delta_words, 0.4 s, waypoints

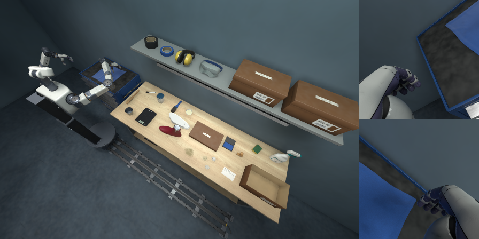R -788 1168 1412, 0 100 0, 48 0 88, 79, tips 15 0 124, 21 93 125, 4 94 125, -12 94 122, -28 95 107. L -1340 1090 1412, 0 100 0, -47 0 -88, 79, tips 15 0 124, 21 -93 125, 4 -94 125, -12 -94 122, -28 -95 107. Base. Camera 1342, 4 87 50, 100 -5 0

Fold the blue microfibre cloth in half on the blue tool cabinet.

R right 9 down 9 away 15 tipaway 0 close 28t500513500i500488500m500487500r500487500l501485503 L right 92 down 29 away 52 tipaway 0 close 28t500487500i500512500m500513500r500513500l501516502 B500500500
